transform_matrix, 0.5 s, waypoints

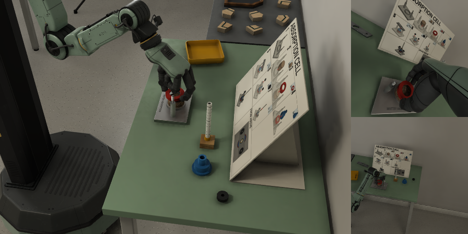R 574 -154 65, 0 0 -100, 92 -38 0, 52, tips 19 17 149, 31 88 150, 8 88 150, -14 50 72. Camera 762 -1165 851, -14 74 -66, 98 18 -1
matrix: 0.382 0.924 -0.001 0.574 0.924 -0.382 -0.001 -0.154 -0.002 0.000 -1.000 0.065; gripper: 0.052; thumb: 0.019 0.017 0.149; index: 0.031 0.088 0.150; middle: 0.008 0.088 0.150; ring: -0.014 0.050 0.072

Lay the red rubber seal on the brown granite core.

matrix: 0.381 0.924 -0.003 0.579 0.924 -0.381 -0.001 -0.156 -0.002 -0.002 -1.000 0.056; gripper: 0.037; thumb: 0.020 0.023 0.149; index: 0.030 0.085 0.149; middle: 0.008 0.085 0.149
